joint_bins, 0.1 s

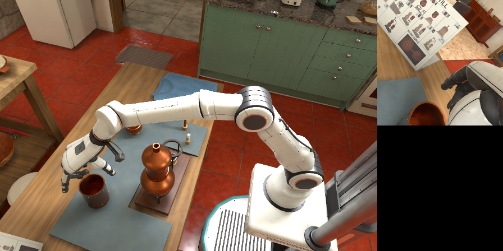R joints -11 37 73 15 47 -58, 782 222 178, 0 0 -100, 77 64 0, 102, tips 21 -16 175, 27 148 176, 7 67 136, -14 57 94, -30 56 85. Torso joints 512. Base. Camera 376 557 998, 12 -65 -75, -96 -27 7

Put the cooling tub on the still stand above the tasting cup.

128 128 128 128 128 128 254 128 128 128 129 128 128 128 141 130 128 128 128 128 128 128 128 128 128 128
